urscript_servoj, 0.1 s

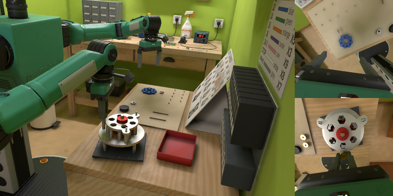R joints 78 47 -67 120 -90 105 -115, 490 -200 117, 0 1 -100, 10 -100 -1, 23. L joints 87 59 -72 110 94 -105 11, 534 321 156, 0 0 -100, -64 -77 0, 110. Torso joints 515. Camera 766 -878 503, -17 90 -41, 98 21 6
servoj([1.3686, 0.8272, -1.1767, 2.0903, -1.5716, 1.8381, -2.0040]) # right
rq_move(201) # right
servoj([1.5233, 1.0380, -1.2627, 1.9187, 1.6412, -1.8309, 0.1901]) # left
rq_move(0) # left
set_torso([0.515])

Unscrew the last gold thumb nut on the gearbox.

servoj([1.3664, 0.8243, -1.1736, 2.0869, -1.5687, 1.8425, -2.3618]) # right
rq_move(212) # right
